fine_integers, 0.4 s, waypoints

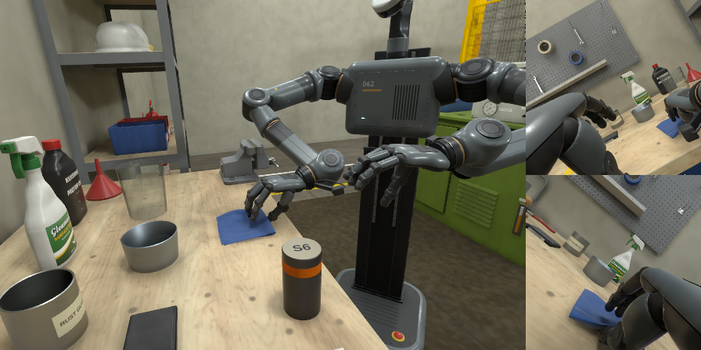R 607 -207 27, 41 -38 -83, 62 -55 56, 26, tips 17 28 124, 25 69 127, 6 72 127, -15 74 124. L 593 40 136, 29 -55 -78, -58 55 -60, 88, tips 17 6 124, 28 -99 125, 6 -99 125, -17 -99 121. Camera 1153 131 355, -81 -49 -32, -50 86 -4
60670,-20704,2695,23480,10515,3090,2583,1684,2814,12412,2546,6914,12746,560,7180,12711,-1489,7354,12434,59323,3971,13635,-10487,27022,-10066,8790,1662,555,12375,2834,-9876,12466,560,-9895,12462,-1724,-9879,12146

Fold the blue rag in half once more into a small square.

60648,-20795,3294,23492,10516,3080,8437,1655,-867,12197,2746,9214,12446,560,9349,12477,-1711,9270,12091,62473,5526,13359,-13894,26330,-12499,8789,1676,553,12379,2815,-9872,12469,560,-9917,12461,-1708,-9902,12142
